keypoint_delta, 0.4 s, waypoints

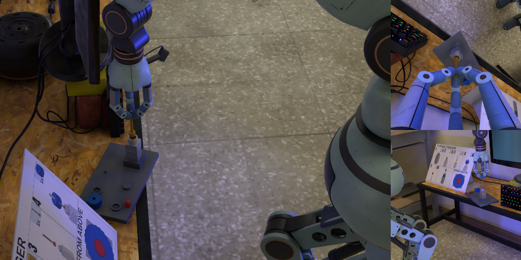R -125 931 1078, -2 100 1, 19 1 -98, 1, tips 0 -9 146, 7 4 146, -8 4 146. Camera 1102, 1 67 74, 100 -2 0

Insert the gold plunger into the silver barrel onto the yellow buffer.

R501509500501499495499499504t500508496i489494494m510493494
